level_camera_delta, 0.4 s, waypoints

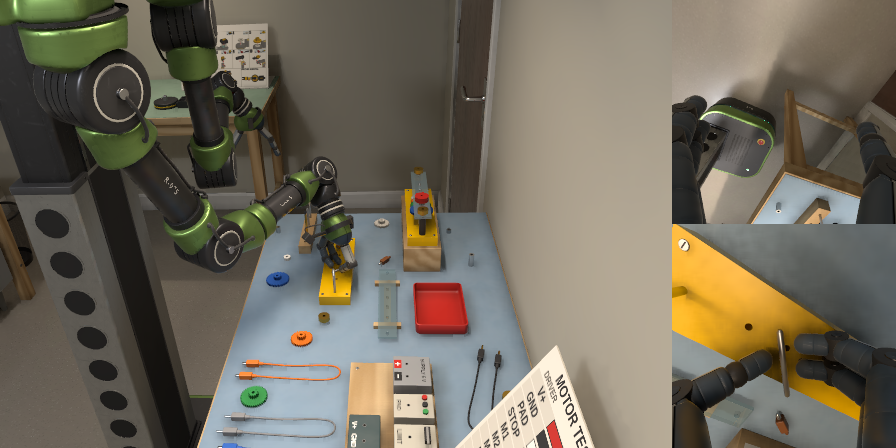R -37 822 1165, 0 100 0, -56 0 83, 17, tips 0 -18 130, 12 16 131, -12 16 131. L -296 737 1673, -1 100 -1, 96 1 26, 126, tips 0 75 145, 12 -74 147, -12 -74 147. Base. Camera 851, -3 51 86, 100 5 0

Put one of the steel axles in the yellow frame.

R500505500500500500499t500500500i500500500m500500500 L500500500500500500500 B500500500
